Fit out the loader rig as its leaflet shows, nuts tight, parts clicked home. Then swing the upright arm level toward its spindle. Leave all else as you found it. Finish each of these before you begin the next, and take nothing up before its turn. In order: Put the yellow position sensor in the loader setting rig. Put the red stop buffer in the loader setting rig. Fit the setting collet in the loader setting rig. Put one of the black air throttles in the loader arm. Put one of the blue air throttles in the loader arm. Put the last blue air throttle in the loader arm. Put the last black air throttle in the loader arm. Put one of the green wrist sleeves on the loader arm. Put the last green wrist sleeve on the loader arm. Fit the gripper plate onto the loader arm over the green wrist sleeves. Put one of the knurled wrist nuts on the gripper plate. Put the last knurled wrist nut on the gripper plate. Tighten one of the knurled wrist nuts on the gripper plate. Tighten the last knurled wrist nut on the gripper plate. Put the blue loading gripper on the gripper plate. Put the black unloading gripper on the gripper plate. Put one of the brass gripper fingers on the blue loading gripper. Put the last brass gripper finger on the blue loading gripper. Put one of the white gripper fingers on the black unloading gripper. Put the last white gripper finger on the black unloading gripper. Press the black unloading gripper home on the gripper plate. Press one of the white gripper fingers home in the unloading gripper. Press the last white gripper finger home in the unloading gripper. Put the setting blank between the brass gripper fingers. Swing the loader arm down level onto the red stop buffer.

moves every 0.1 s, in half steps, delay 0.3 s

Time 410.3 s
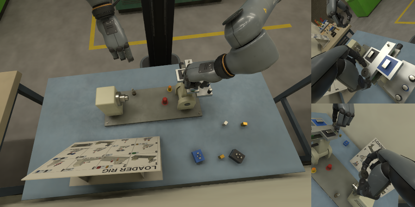C566 R467608343498600500535501406010t517528608i525563609m506545564r486543556e398521418 L528617318502600499600498494021t517479623i526428625m506456575r487460566e592573392

L501500503498404503500
L501502503499406502500e524512526
L501500503497404501500
L499500502497400501500
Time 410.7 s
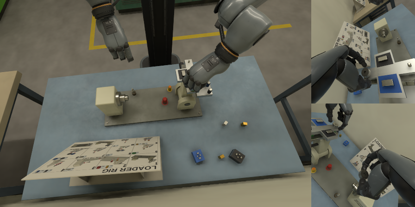C566 R467607343498600500535501406010t517528608i525563609m506545564r486543556e398521419 L529617318502600500578498562021t517479623i526428625m506456575r487460566e605570402

L499500502497402501500
L499500502498402499500
L501500503498400499500
L499500502498412499500
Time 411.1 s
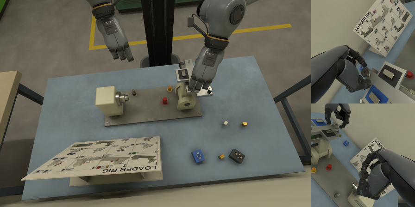C566 R467607343498600500534501406010t517528608i525563609m506545564r486543556e398521418 L530617319501600501517499599021t517479623i526428625m506456575r487460566e604575402

L500500500498434499500e455496467
L500498500501460498500
L502498501501482498500
hold
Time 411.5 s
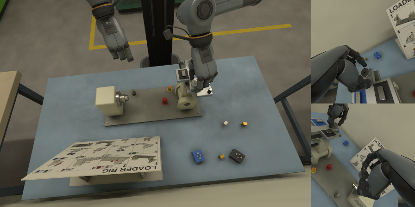C566 R466607343498600500534501406010t517528608i525563609m506545564r486543556e398521418 L530617320500600500456500590021t517479623i526428625m506456575r487460566e595578394

hold
hold
hold
hold
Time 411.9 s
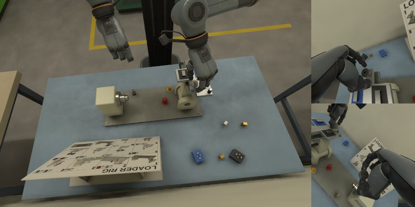C566 R467607343498600500535501406010t517528608i525563609m506545564r486543556e398521418 L530617320501600500449500586021t517479623i526428625m506456575r487460566e593577393

L500502500
hold
hold
Li500499500
Lt500495500i500504500
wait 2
Lt500496500i500504500
